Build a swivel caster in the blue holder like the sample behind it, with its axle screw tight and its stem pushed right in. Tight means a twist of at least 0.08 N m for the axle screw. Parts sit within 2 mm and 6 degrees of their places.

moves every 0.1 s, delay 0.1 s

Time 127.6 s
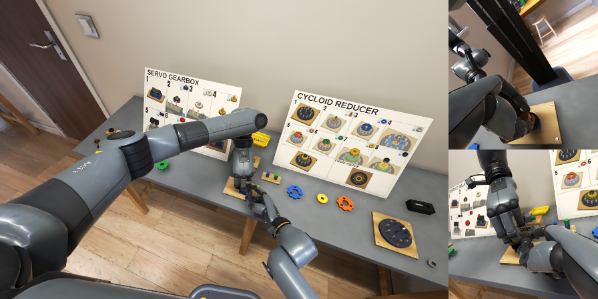C551 R517661323423556531536497593000t535577594i529610621m506540565r487538559e574620202 L513656342501600501498499600011t517468623i525439624m506440623r486457556e450584314

Ri500494502 Lt501488497i500504499
Ri500494502 L499501499500501501500t501489497m500501499
Ri500494502 Lt501490497
Ri500494502 L500501499t501491498i500503499
Ri500494502 Lt501493498i500502499m500501500
Ri500495502 Lt500498499i500501500m500501500
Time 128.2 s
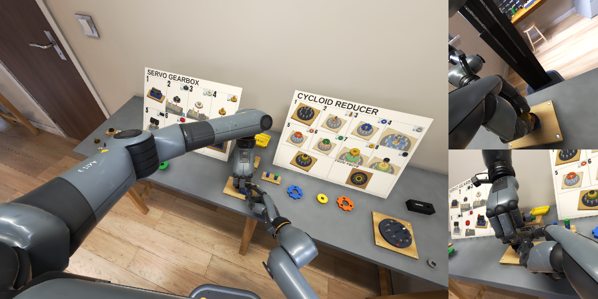C551 R517661323423556531536497593000t535577594i529610621m506540565r487538559e575620202 L513656342501600500505500600012t517469624i525439624m506440623r486457556e453583314

Ri500495502 L499499499500498500500t499500500i500499500m500499500
Ri500495502 L499497499500489500500t500501500i500499500m500498500e487498502
L499495500501478501500t500501500i500497500m500497500
Ri500494502 L499494500500467501500t500501499i500497500m500497500
Ri500494502 L500495500500457500500t500504499i501494500m500494500r500501502
Ri500494502 L500497500500451499500t500506500i501493500m500493501r500501505
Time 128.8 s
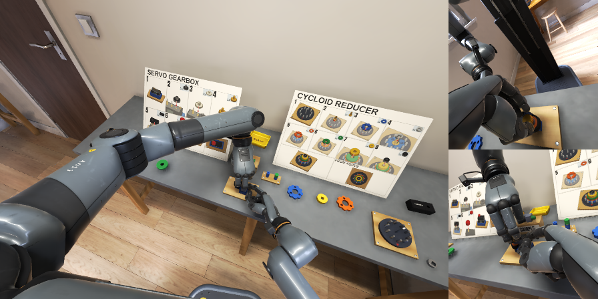C550 R517661323423556531535497593000t535577594i530610621m506540565r487538559e575620202 L513654342500600501476499597018t516472624i525437624m506437623r486457556e445583314

Ri500494502 L501499500500448499500m500494501r500503506e450509485
Ri500494502 L501500500500447500500r500502506
Ri500494502 L501500500500449500500r500501505
Ri500494502 L501500501500451499500r500499504
Ri500494502 L501501502501453499500m500499501
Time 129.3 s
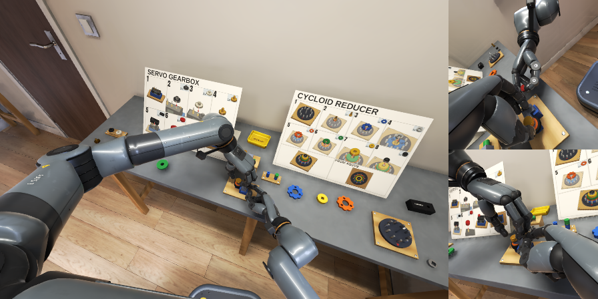C550 R517660323423556531536497593000t535577594i530610621m506540565r487538559e575620202 L514652342498600501408498538031t516477624i526430624m506430624r487460564e421587306

Ri500494502 L500501503501453499500
Ri500494502 L499500503501452499500r500500501e488527471
Ri500494502 L499501502501450499500
Ri500494502 L499502502501449500500
Ri500494502 L500502501501447500500
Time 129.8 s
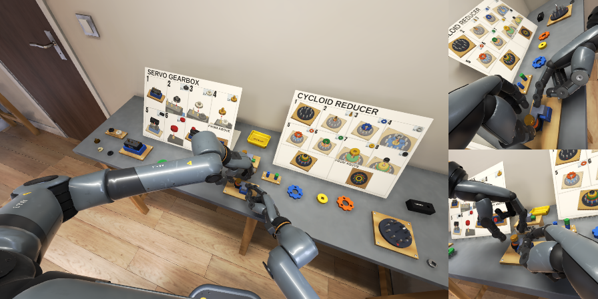C550 R517660323423556531536497593000t535577594i530610621m506540565r487538559e575620202 L513652342499600499412498453031t516478624i526430624m506429625r487460567e412598292

Ri500494502 L500502500501447500500
Ri500494502 L500502500501448501500
Ri500494502 L501503501501452501500
Ri500494502 L501504501501461501500e538516491
Ri500494502 L500505501501471502500e529508496
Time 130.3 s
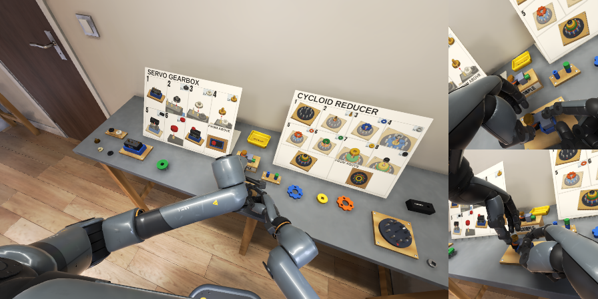C550 R517660323423556531536497593000t535577594i530610621m506540565r487538559e575620202 L513653342501600498485498401031t516478624i526430624m506429625r487460567e428617278

Ri500494502 L500504501501484502500
Ri500494502 L500502501501494501500
Ri500494502
Ri500494502
Ri500494502 Lt500497500i500501501m500504500
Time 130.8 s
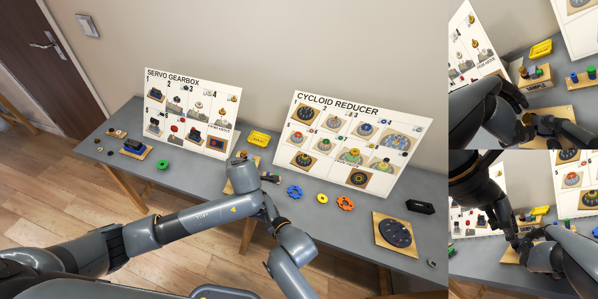C550 R517661323423556531536497593000t535577594i530610621m506540565r487538559e575620202 L513655342500600500513500401031t516478624i526430624m506429625r487460567e436619277

Ri500494502 L501503501t500494500i499507501m500506500
Ri500494501 L501505502499500500500
Ri500494501 L500504501t500495500i499507500m500506500
Ri500494502 Lt500496500
Ri500493502 Lt500496500
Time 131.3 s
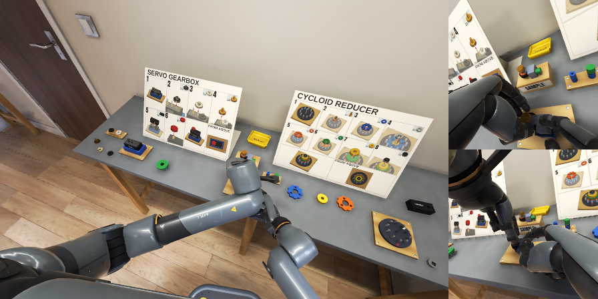C551 R517661323423556531536497593000t535577594i530610620m506540565r487538559e575620202 L513656342500600499513499401018t516471624i525437625m506437625r487460567e436619277

Ri500493503 L500501501500502500500t501494498i500505498m500503498r500500499
Ri500493502 L500500501500509500500t501488496i499508497m500505497r500500497
Ri500493503 L500500500500518500500t502487496m500505497
Ri500494502 L499499500500528500500t502486496i499507498m500505498r500500497
Ri500494502 L499499501500536499500t502483494i499509497m500506497r500500497e465484511
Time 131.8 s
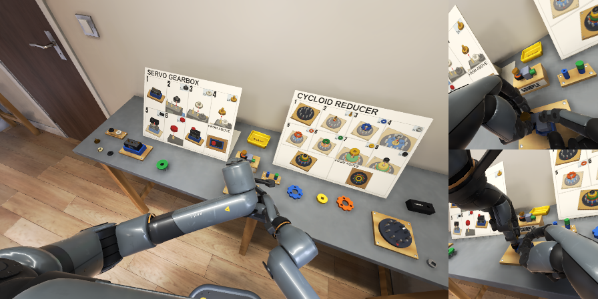C550 R517661323423556531535497593000t535577594i530610620m506540565r487538559e575620202 L513656342499600499499499400012t517469623i525440624m506440623r487460564e432618277

Ri500494502 L499499501500541499500i499510497r500500497
Ri500494502 L499498501500543500500t501484495i499511497m500507498r500500497
Ri500494503 L500499501499542500500t501485495m500506498r500500497
Ri500494503 L500499501499540499500t501486496
Ri500494502 L500499501499538499500t500488496i499509497m500504498r500499497
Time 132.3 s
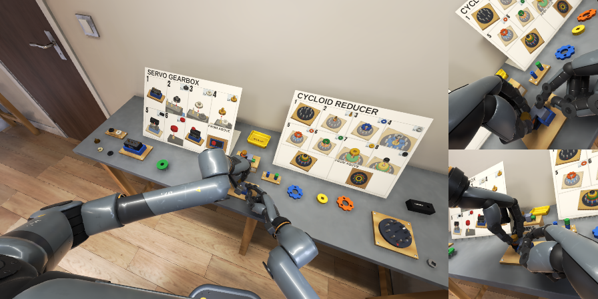C550 R517661323423556531535497593000t535577594i530610621m506540565r487538559e575620202 L513656342498600500428499431011t517468623i525439625m506441624r487459559e416607285

Ri500494502 L500499501500536499500t500491498i499507498m500503499
Ri500494502 L500499500500534500500t500494498i500505498m500501499
Ri500494502 L501499500499532500500t500495499m500501500r500499499
Ri500495501 L501499500499531500500t500496499i500504499m500501500r500499500
Ri500495501 L501499500499530500500t501495499
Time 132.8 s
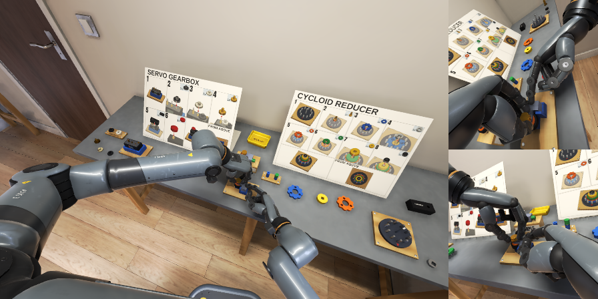C550 R517661323423556531536497593000t535577594i529610621m506540565r487538559e575620202 L513656342499600501401499487013t516469623i525440625m506440624r487458557e412591299

Ri500495501 L501499500499530500500t501493498i500504499m500502499
Ri500494502 L501500500499530500500t501494498
Ri500494502 L501500500500530500500t501495499m500501500
Ri500494502 L500500500500532500500i500503499m500501500r500500501
Ri500494502 L500500500499535500500t501491498i500504499m500502499
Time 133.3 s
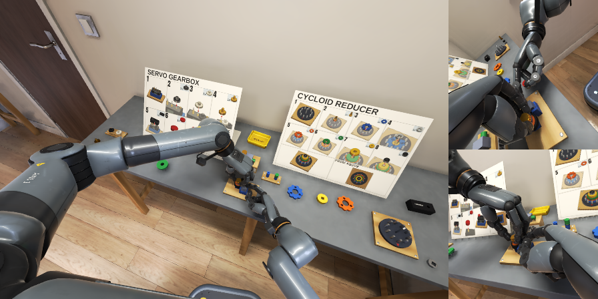C551 R517661323423556531536497593000t535577594i530610620m506540565r487538559e575620202 L513656342499600501409499542013t517470623i525441625m506440624r486458557e420585307

Ri500494502 L500500501499538500500t500491498r500500499
Ri500494502 L500501500500542501500t499492498m500503499
Ri500494502 L499502500500544501500t499494498m500502499
Ri500494502 L500502501500543501500t499495499i500503499r500500501
Ri500494503 L500501501500540501500t499496499i500502499m500501499e541491507
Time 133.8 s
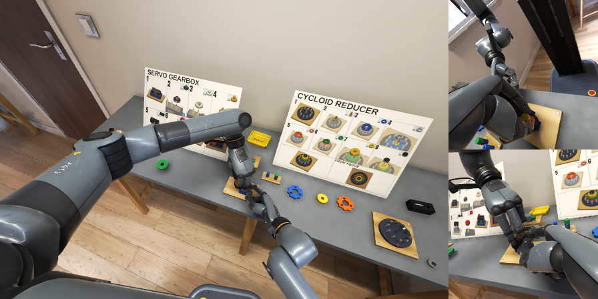C551 R517661323423556531536497593000t535577594i530610620m506540565r487538559e575620202 L513656342501600500461500592012t517470623i525442625m506440624r486458556e439584313

Ri500494503 L500501500501533501500i500501500m500501500r500501502
Ri500494502 L500501500501524501500r500501502
Ri500495502 L500501500500513501500t499494499
Ri500496501
Ri500495502 Lt499496499r500500501
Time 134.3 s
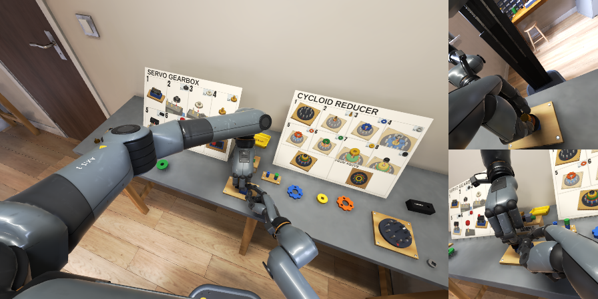C551 R517660323423556531536497593000t535577594i529610621m506540565r487538559e575620202 L513655342501600500505500600013t517471624i525442625m506440624r487459559e453581315

Ri500495501 Lr500500502
Ri500495502 Lt499498500r500500501
Ri500495502 L501501501t500499500i500500499m500500499
Ri500495502 L501500501501498500500t500499500i500499500m500499500r500500499
Ri500495501 L500497501501490500500t500500499i500498500m500498500
Ri500496501 L500495501500478500500t500502500i500498501m500497501r500500499
Ri500495501 L500494500500465500500t500503500i500497500m500497500e466502499
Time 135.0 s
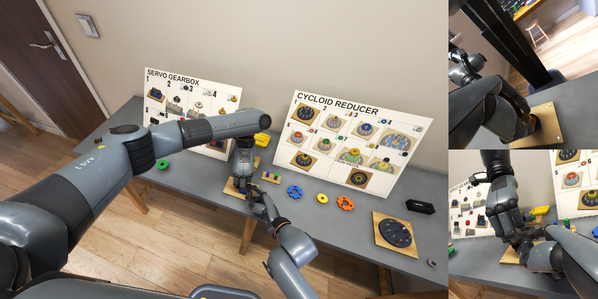C550 R517661323423556531536497593000t535577594i530610621m506540565r487538559e575620202 L513655342501600501499499600015t517472624i525440625m506440624r487459560e451581315

Ri500495502 L499495500500456500500t500505500i501493500m500494500r500500501e456503496
Ri500495502 L500497500500450500500t500506500i501490500m500492500r500501504e450506490
Ri500495502 L501499500500448500500t500503500i501492500r500501505
Ri500495502 L502500499500448499500r500501505
Ri500494502 L502500499500449499500
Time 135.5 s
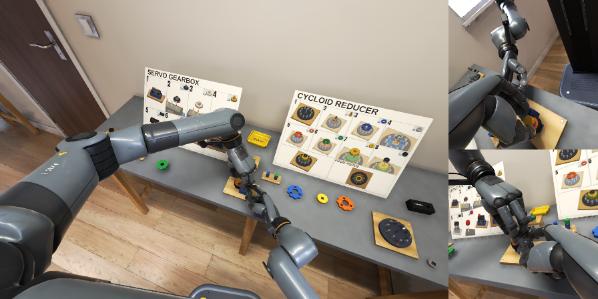C550 R517661323423556531535497593000t535577594i530610621m506540565r487538559e575620202 L513653342499600501435498576029t517477624i525432625m506432624r487459562e429583312

Ri500494502 L501500500500452499500r500500502
Ri500494502 L501500502500455499500
Ri500494502 L500500503500455499500r500500501
Ri500494502 L499500503500454499500
Ri500494501 L498501503501452499500
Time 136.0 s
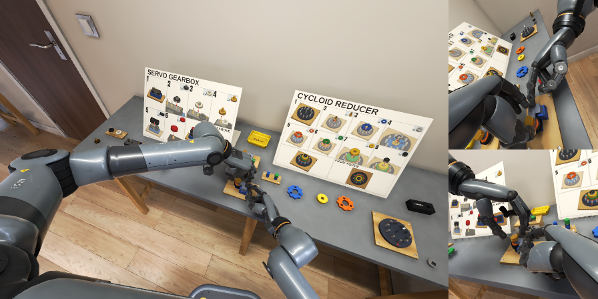C550 R517661323423556531536497593000t535577594i530610621m506540565r487538559e575620202 L513652342498600500401498488031t517478624i526429625m506430624r487460566e412587302

Ri500494501 L498502502501449500500
Ri500494502 L500502500501447500500
Ri500493502 L501502499501447501500
Ri500493503 L502502499501448501500
Ri500493503 L501503500501451501500e541528486
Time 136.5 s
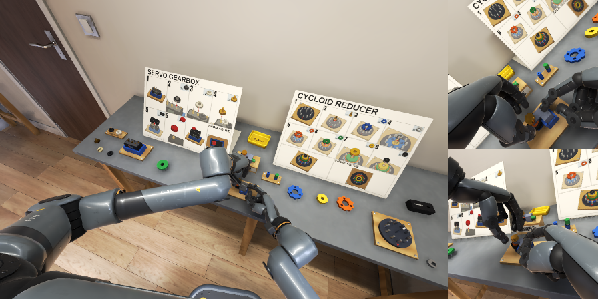C550 R517661323423556531536497593000t535577594i530610620m506540565r487538559e575620202 L513652342500600498450498413031t517478624i526429625m506430624r487460567e417607287

Ri500493503 L501504501501460501500
Ri500494502 L501504501501470501500
Ri500494502 L500503501501483501500
Ri500494502
Ri500494502
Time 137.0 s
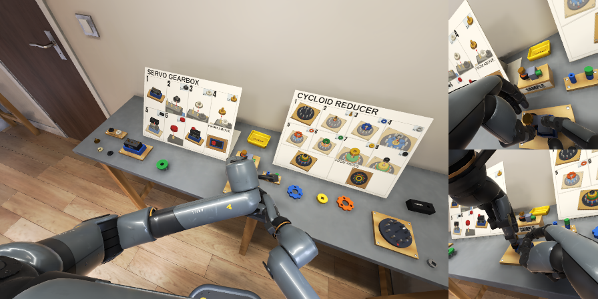C550 R517660323423556531536497593000t535577594i529610621m506540565r487538559e575620202 L513654342500600499512499401031t517478624i526429625m506430624r487460567e433616281

Ri500494502
Ri500494502 L501501501t500496500i500503500m500503500
Ri500494502 L501504501t500494500i499505500m500505500
Ri500494502 L501506501t500494500i499505500
Ri500494502 L500505501t500495500i499505500m500505500
